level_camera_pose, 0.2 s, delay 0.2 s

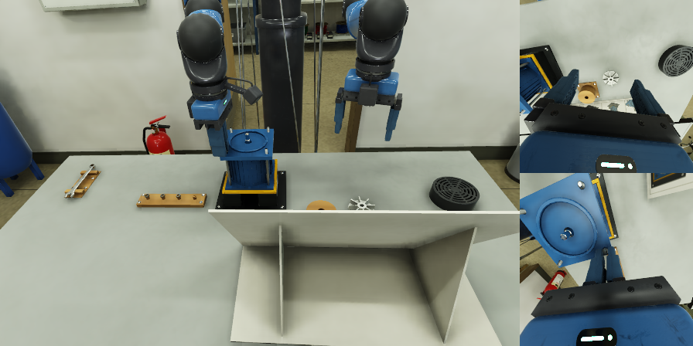R -106 361 538, 0 100 0, -19 0 -98, 9. L 202 355 574, 0 100 0, 92 0 -38, 94. Camera 525, -4 63 78, 100 6 0
R473590385500600500481500402009 L551589393500600500592500462094

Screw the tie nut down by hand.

R474590385500600500447500415008 L550589393
